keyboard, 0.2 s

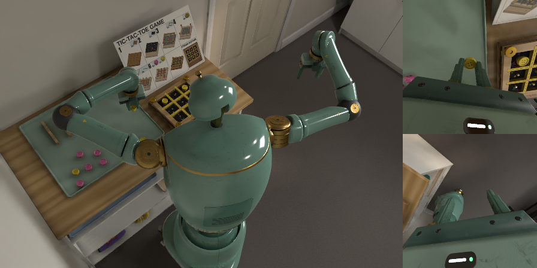R 538 1182 1055, 0 100 0, 100 0 6, 75. L -234 1290 934, -3 100 7, 94 1 33, 26. Base. Camera 1386, 5 85 53, 100 -5 0

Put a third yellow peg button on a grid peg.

L> d40 s13 e3 x6
